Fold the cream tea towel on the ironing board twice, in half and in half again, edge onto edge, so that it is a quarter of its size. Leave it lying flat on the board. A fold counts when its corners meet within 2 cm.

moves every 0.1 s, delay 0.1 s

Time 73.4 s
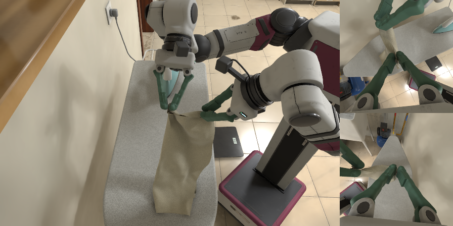C549 R498604342486570430402501521002e521611416 L520607342441576528526485595002e596606323

R501500519502499499500 L501500521503500499500
R501500515 L501500516503501499500
R500500508501500500500 L501500508
L501500502501500500500
hold
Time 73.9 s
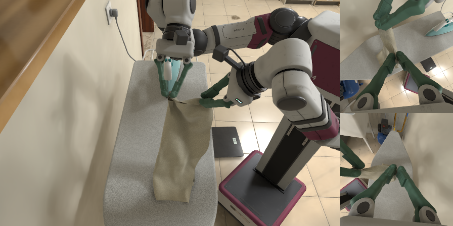C549 R498603352487572432402501520002e520610423 L520607352443576532527480594002e594607328

R501500499
L500500500
hold
hold
hold
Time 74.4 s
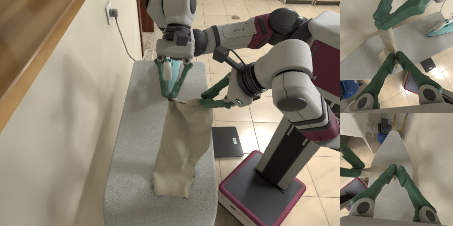C549 R499603351487572432402501520002e520610423 L520607352443575532526480594002e594607328

hold
hold
hold
hold
hold
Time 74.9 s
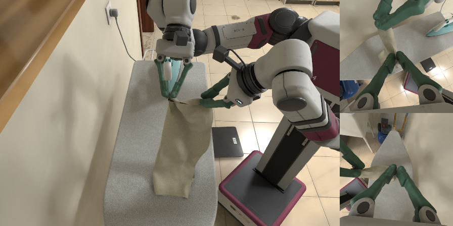C549 R499603351487572432402501520002e520610423 L520607352443575532526480594002e594607328

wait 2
R500499498 L500492499499500500500
R500499497500500501500 L500485499499499501500
R501499497 L501484499499499501500
R501499497 L501486499499499501500
L501491499
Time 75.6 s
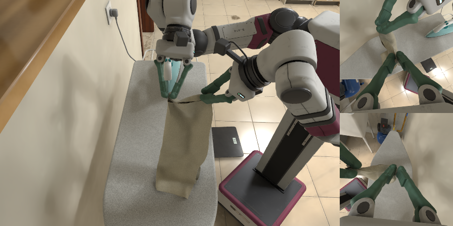C549 R498603350486572432402500520002e520610422 L520603352442576530525481595002e594603327

L500497500
hold
hold
L500500500499500500500
hold
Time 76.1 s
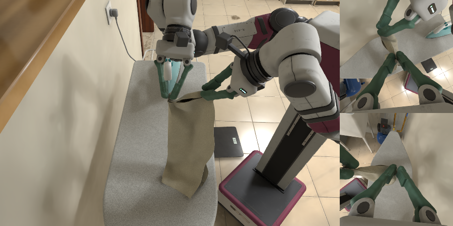C549 R498603350486572432402500520002e520610421 L520600351441575530525482595002e594601327

L501499500
hold
hold
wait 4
R500489495499500501500 L500492495501500501500
R499479490498500501500 L499483490501500502500
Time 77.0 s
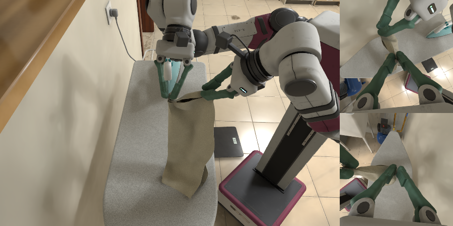C549 R498603350486572432402500520002e520610421 L520600351441576529525483595002e594601327

R499474487498500501500 L500479487500499502500
R499473485498500501500 L500478485500499502500
R499474484 L500478484501500502500
R500476483499501500500 L499478483500500502500
R500479485 L499481484500499501500
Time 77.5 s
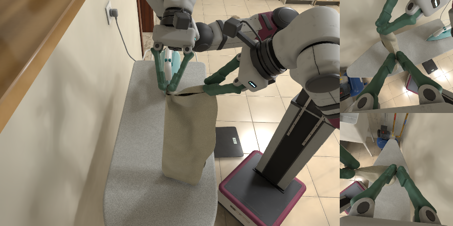C549 R497589342486570430402500520002e521599413 L519588343439573530525483595002e596590324

R500483488499500501500 L500485488500499501500
R500490494 L500491494
hold
hold
hold
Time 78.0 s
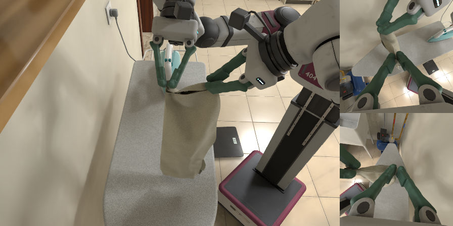C549 R497583338485569429402500520002e523592407 L519583339437572529524483595002e598582323

R500500500
hold
R501500499
R501500499
hold
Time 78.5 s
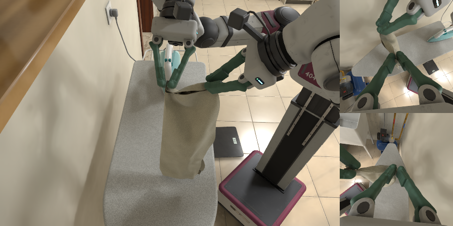C549 R497583337485569429402500520002e523592407 L519583339437572529524483595002e598583323

hold
hold
hold
hold
hold
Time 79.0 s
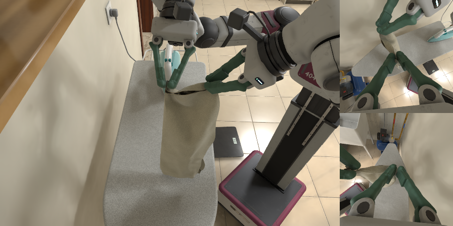C549 R497583337485569429402500520002e524592407 L519583339437573529524483596002e598583323

hold
hold
hold
hold
hold
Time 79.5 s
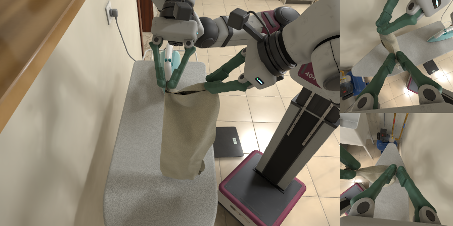C549 R497583337485569429402500520002e523592407 L519583339437573529524483596002e598583323

hold
hold
hold
hold
R502500513 L502500513505501497500
R505500527 L504501527510502495500
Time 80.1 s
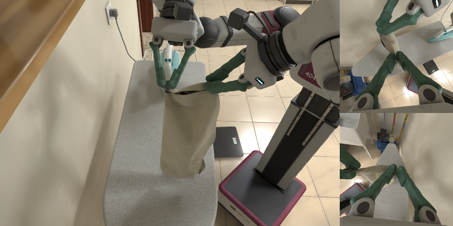C549 R497583338485569429402500520002e523592407 L519583339438573530524482595002e598583323

R506500538 L505500538512503494500
R506499543 L506500543514503493500
R506499544 L507499544515503493500
R507500543501499499500 L507500542516503493500
R507501539 L507501539516503493500
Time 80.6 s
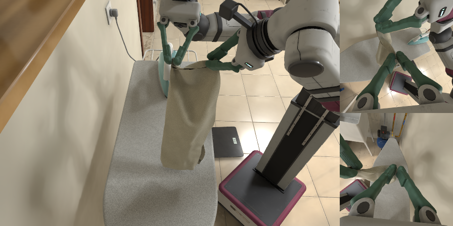C549 R501583359485569429402499521002e519596423 L522583361449570550525456586002e595584329

R507501536502500498500 L507502535516503493500
R507502532503500498500 L506502531517502494500
R506502529503499498500 L506502529517501495500
R506502527503499498500 L506503527517501495500
R506503527503499499500 L506503526517501495500
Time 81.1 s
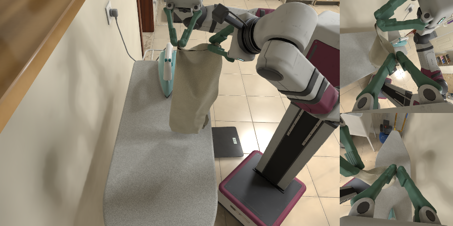C549 R504584378487572431402501520002e520596441 L526584379459556572520429567002e592592334

R506506526504499499500 L506505526515501495500
R505510522504500499500 L506510522512502496500
R502520504504501500500 L503520503501502499500
R499529484504501501500 L499529483489501502500
R497533470504500500500 L496533470485500503500
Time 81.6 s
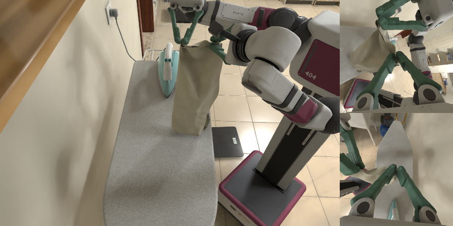C549 R507591387487576436402501520002e522597453 L528591388464547580517419556002e591606338

R496533464 L496534464485500504500
R496532464502500500500 L496534464486500505500
R496531467 L497533466487500505500
R497530469 L497532468487499505500
R497529470 L497531469488498504500
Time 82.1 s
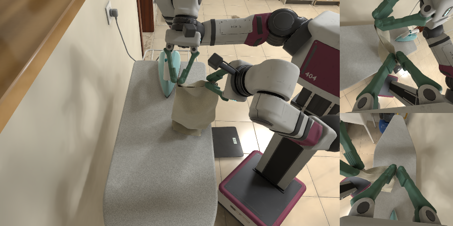C549 R504609367488579440402500520002e520611438 L526610369458563566524438575002e594613332

R497524474 L497525474491498503500
R498518480 L498518480493498503500
R499509490 L499510490
R500502498 L500502498498500500500
L501499501499500500500
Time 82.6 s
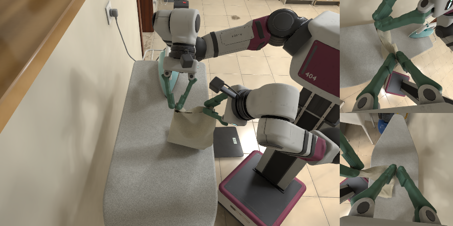C549 R503619357488579440402500520002e521620428 L524621358453568556524449582002e597620328

hold
L500500500
hold
L500500500
hold
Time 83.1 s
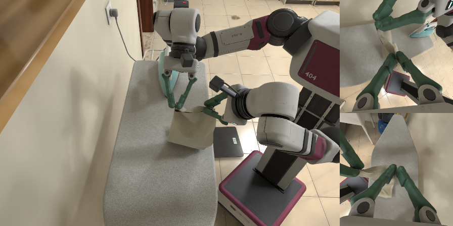C549 R503619357488579439402500520002e521620428 L524620358453569556525449583002e597620328

hold
hold
hold
hold
hold
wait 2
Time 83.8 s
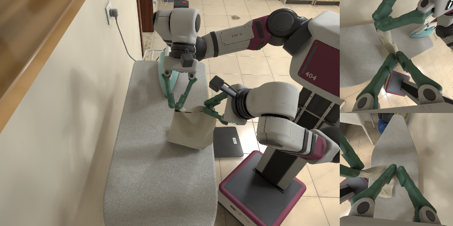C549 R503619357488579439402500520002e521620428 L524620359453569556525449583002e597620328

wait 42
R500509488499500500500 L500510488496499502500
R499519475498500500500 L499522476492497504500
R498525466497500501500 L498529467490496505500
R498528461497500501500 L498532463489495505500
R498531461496501501500 L498534462488495505500
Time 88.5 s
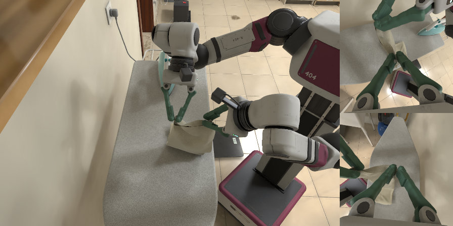C549 R502626348488577437402500520002e524626422 L524628350448571547524459588002e600626326

R498531463496501501500 L498533464488496505500
R498531465495500501500 L499533466489496505500
R499533466495500501500 L499533466490496504500
R498534466495500502500 L498533466491496504500
R498534466496501502500 L498533467491497504500
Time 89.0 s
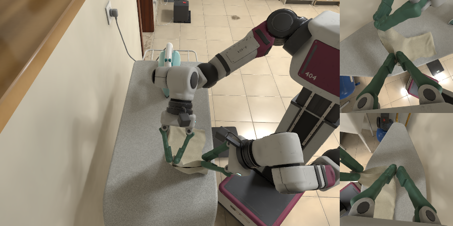C549 R501644327487572432402501520002e531636409 L522647330438573528519480596002e607638323

R499531471496501501500 L499530471492497504500
R499527476496500501500 L499526477494497503500
R498525480496500501500 L500525481496498502500
R499524482496500501500 L499524482496498502500
R499524483497501501500 L499524482496498502500
